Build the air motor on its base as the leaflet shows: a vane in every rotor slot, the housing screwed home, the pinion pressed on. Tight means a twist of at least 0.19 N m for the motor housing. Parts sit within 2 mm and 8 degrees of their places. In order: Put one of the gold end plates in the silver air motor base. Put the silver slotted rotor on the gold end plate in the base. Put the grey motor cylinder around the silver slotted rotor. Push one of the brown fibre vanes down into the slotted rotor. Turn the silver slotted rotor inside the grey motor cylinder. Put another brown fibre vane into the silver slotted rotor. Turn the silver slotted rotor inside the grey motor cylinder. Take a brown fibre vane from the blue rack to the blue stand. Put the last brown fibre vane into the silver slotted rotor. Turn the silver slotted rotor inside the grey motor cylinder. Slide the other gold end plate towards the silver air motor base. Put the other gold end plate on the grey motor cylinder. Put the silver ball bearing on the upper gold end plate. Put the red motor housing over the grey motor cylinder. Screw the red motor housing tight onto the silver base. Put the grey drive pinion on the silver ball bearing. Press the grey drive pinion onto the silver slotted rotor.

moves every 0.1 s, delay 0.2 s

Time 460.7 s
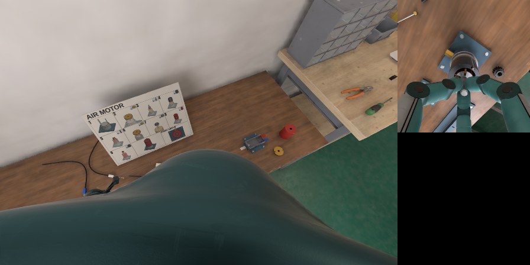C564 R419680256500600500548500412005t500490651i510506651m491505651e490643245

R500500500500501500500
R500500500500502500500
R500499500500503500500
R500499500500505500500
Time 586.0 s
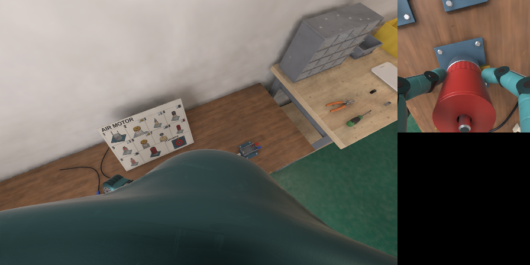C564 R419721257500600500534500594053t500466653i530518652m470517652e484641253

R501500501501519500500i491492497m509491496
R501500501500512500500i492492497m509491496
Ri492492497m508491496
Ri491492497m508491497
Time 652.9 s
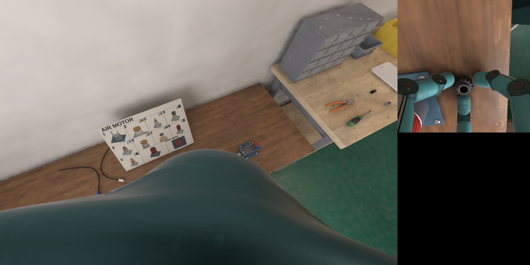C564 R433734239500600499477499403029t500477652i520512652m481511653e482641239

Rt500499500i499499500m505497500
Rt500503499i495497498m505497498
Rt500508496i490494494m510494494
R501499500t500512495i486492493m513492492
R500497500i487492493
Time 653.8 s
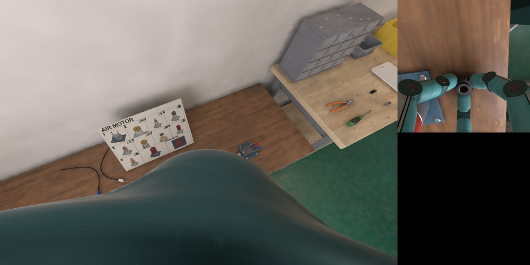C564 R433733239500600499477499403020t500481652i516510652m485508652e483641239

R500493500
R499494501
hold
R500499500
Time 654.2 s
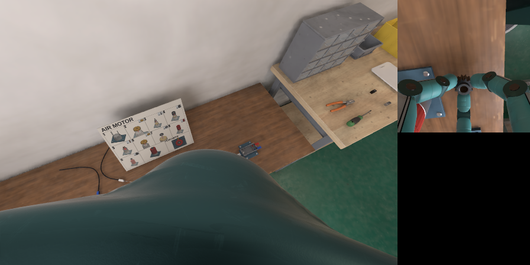C564 R433730239500600499477499403020t500481652i516510652m485508652e485642240

hold
hold
R500497500
R500493500
R500488500
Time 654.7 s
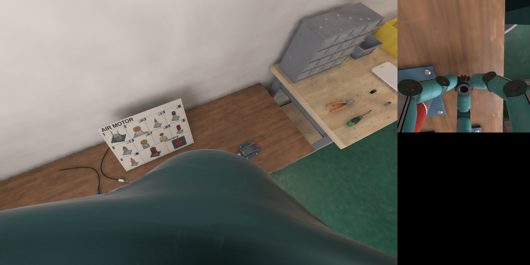C564 R433729240500600499477499403020t500481652i516510652m485508652e486642240

R500484500
R500478500
R499473501
R499470501500498500500
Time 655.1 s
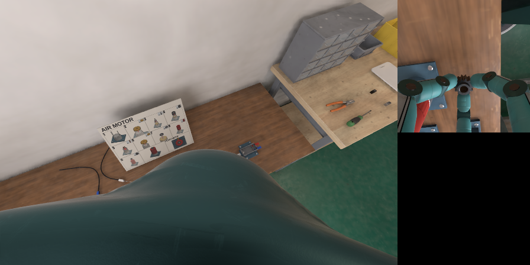C564 R433724239500600499477499403020t500481652i516510652m485508652e488642240

R499469502500495500500
R498468503500492500500i488492494
R496469505500489500500i488492494
R492472509500486500500i488491494
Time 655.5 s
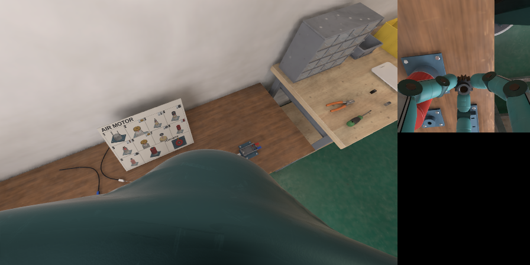C564 R432712240500600499480499402020t500481652i516510652m485508652e492643241

R488476514500485500500i488491494
R484483519501486500500i488491494
R482490521501487500500i488491493
R481495521500489500500i488491493
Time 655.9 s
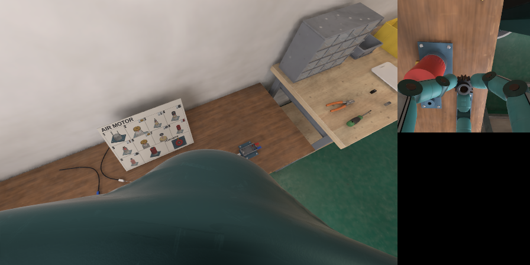C564 R429701244500600499498499400020t500481652i517510652m485508652e493643243

R483497520500490500500i488491493
R486498517500492500500i488491494
R488498513500494500500i488491494
R491498508500496501500i488491494
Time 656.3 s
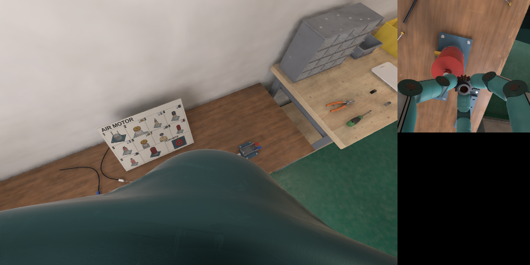C564 R422698252500600499515499401020t500481652i516509652m485508652e490643244

R495499505501497501500i488491493
Ri488491493
Ri488491493
Ri488491493
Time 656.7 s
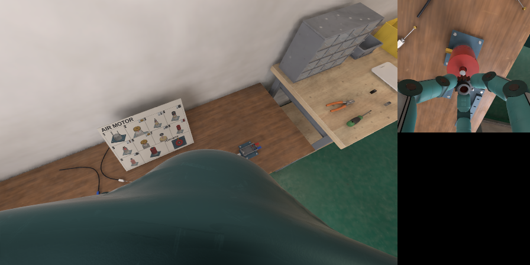C564 R418697256500600499522499402020t500481652i517510652m485508652e488642244

Ri488491493
Ri488491493
R501502500i488491493
R501505500i488491493
R501507500i489491494
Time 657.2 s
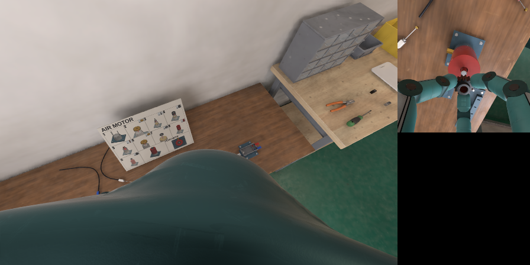C564 R418697256500600500522500403020t500481652i516509652m485508652e488642244

R501506500i489491494
R501507500i489491493
R500507500i489491493
R500507500i489491493
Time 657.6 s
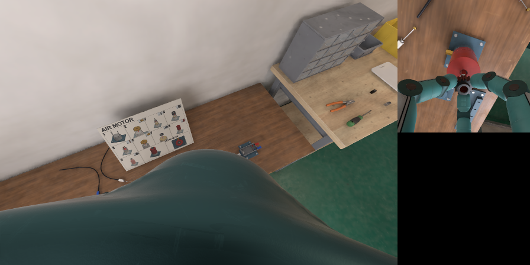C564 R419700256500600500522500403020t500481652i516509652m485508652e488642244

R500506500i489491494
Ri489491494
Ri489490494
Ri489490494
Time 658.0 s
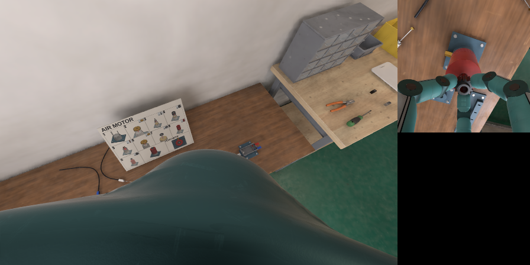C564 R419703256500600500522500403020t500481652i516509652m485508652e489642244

R500500500i489490494
Ri489490494
R500501501i489490494
R499501501i489490494
R499501501i489490493
R500501500i489490493
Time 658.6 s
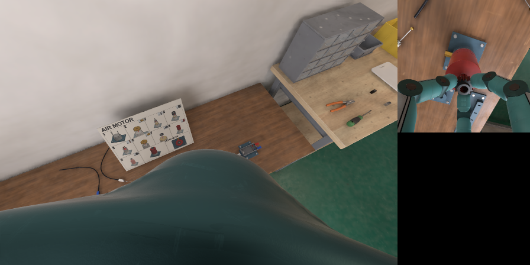C564 R419703256500600500522500403020t500481652i517510652m485508652e489643244

R500502500i489490493
Ri489490494
Ri489490494
Ri489490494
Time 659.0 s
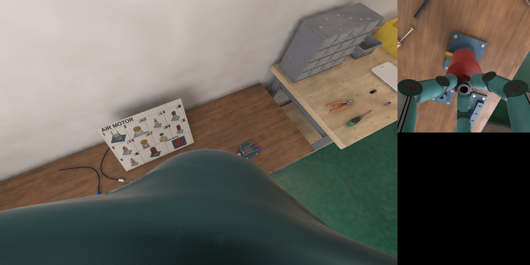C564 R419704256500600500522500403020t500481652i516509652m485508652e488642244

Ri489490494
Ri489490494
Ri489490494
R501501500i489490493
Ri489490493
R501502500i489490493
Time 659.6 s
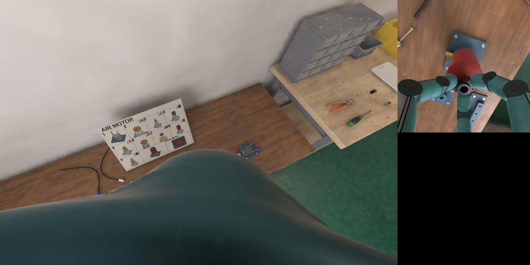C564 R418704257500600500522500403020t500481652i517510652m485508652e488642244

Ri489490494
R501502500i489490494
R501502500i489490494
Ri489490493
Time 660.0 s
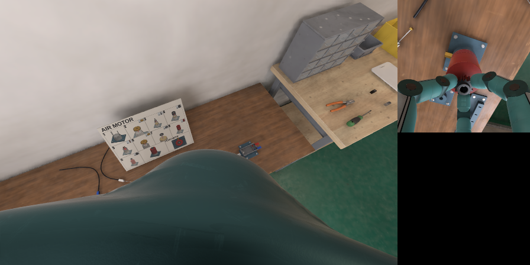C564 R419704257500600500522500403020t500481652i516509652m485508652e488642244

Ri489490493
Ri489490493m512493493
Ri489490493
Ri489490493
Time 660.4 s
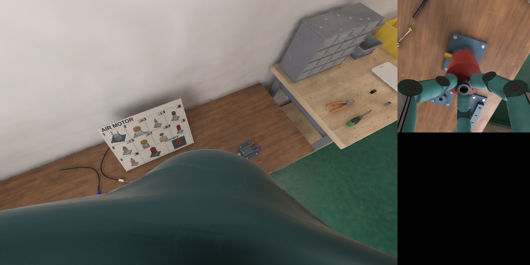C564 R419705256500600500522500403020t500481652i516509652m485508652e489643244

R500501500i489490493
Ri489490493
R499502500i489490493
R499502500i489490493
R500502500i489490494
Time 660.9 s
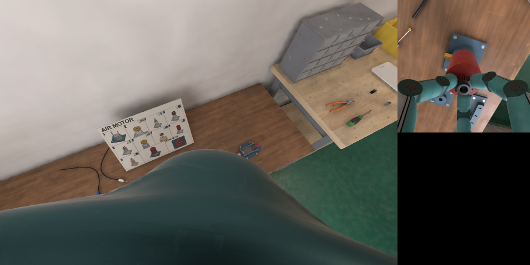C564 R419705256500600500522500403020t500481652i516509652m485508652e489643244

R500502500i489490494
Ri489490494
Ri489490493
Ri489489493
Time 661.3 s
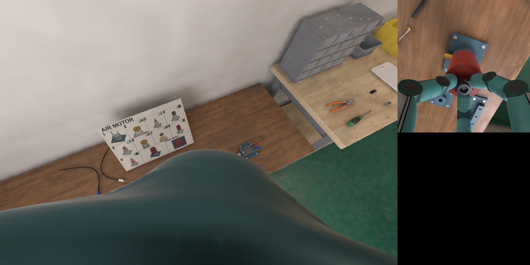C564 R419706256500600500522500403020t500481652i517510652m485508652e488642244

Ri489489493
Rt501512494i487488492m515491491
R500501500t501519490i479483485m523486484
Rt501520489i477483484m524486483
R500502500i477482484
Rt501519490i477482484m524486484
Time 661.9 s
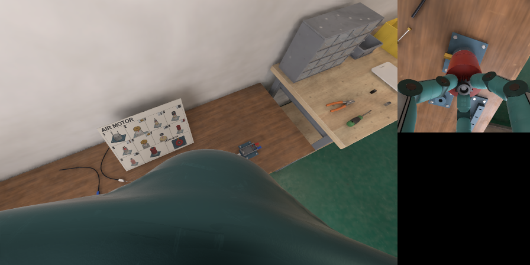C564 R419707256500600500522500403019t500482651i516509651m486508652e488642244

R500502500t501519490i477482484
Rt501519490i477482484
R501503500t501519490i477482484
Rt501519490i477482484
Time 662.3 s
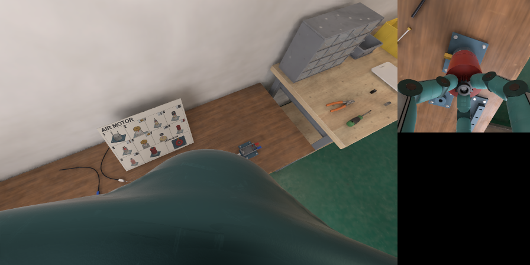C564 R418707257500600500522500403019t500482651i516509651m486508651e488642244

Rt501519490i477482484
Rt501519490i477482484
Rt501523487i473480480m528484480
Rt501529482i466477471m534480471
R501504500t501530481i465476470m535480470
R501505500t501530481i465476470
R501506500t501529481i465476470
Rt501529481i465476470
R501507500t501529481i465476469m535480470
Rt501529482i465476470
Rt501529482i465476470
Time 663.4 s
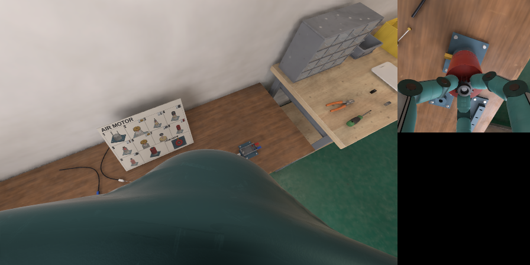C564 R418707257499600500522500403018t500483650i516509651m486508651e487642244

Ri465476470
Ri465476470
Rt501527484i468478474m533481474
R501505499t501523487i472480479m529484479
R501504499t501520490i475482483m526486483
R501503500t501518491i478483485m523487485
R501502500t501517492i480484487m521488487
R500501500t501516492i481485488m520489488
R500500500t501515493i482485489m519490489
R500499500t501515493i483485489m518490489
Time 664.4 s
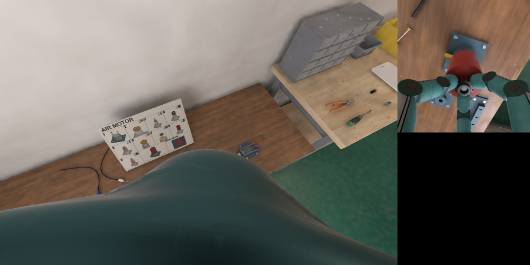C564 R418707257500600500522500403019t500482651i516509651m486508651e488642244

R500498500t501514493i483486489m518490490
R500497500t501514493i483486489m518491490
R500496500t501514493i483486489m517491490
Rt501514493i483486489m517491490
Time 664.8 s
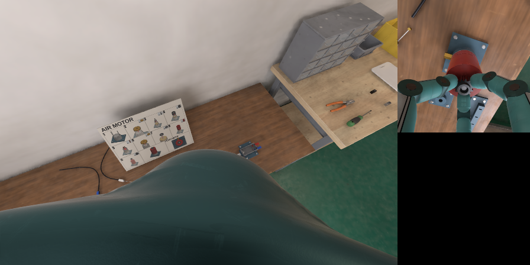C564 R419706256500600500522500403019t500482651i516509652m486508652e488642244

Rt501514493i483486489m517491490
Rt501514493i483486489m517491490
Rt501514493i483486489m517491490
Rt501510495i487489492m513493493
R500498500t500504499i496496498m505498498
R501499500t500499500i501500500m499500500
R501500500t500499500
R501500499t500498499i501501499m499501499
R501497499t500498499i501501499m498501499
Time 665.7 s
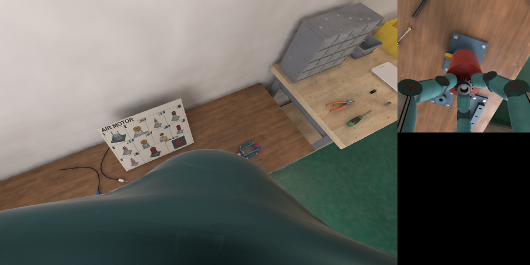C564 R419706257500600500522500403023t500480652i518510652m484509653e488642244

R500494500t500498500i502501500
R501492500m497502500
R500490500t500499501m497502501
R500491500t500499501
